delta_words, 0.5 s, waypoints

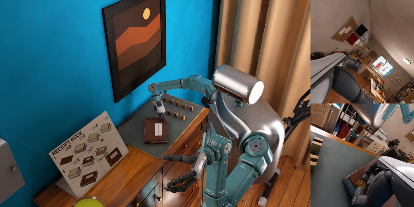R 2 1297 1594, 0 100 0, 32 0 -95, 9, tips 17 29 107, 18 62 108, 6 43 74. L 17 728 636, -99 0 -11, -11 0 99, 96, tips 15 12 123, 21 -106 124, 4 -106 125. Base. Camera 1339, -2 59 81, 100 3 0

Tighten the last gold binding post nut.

R near 1 cw 26 close 9t501512494i502489495m500500495 L near 1 B500500500
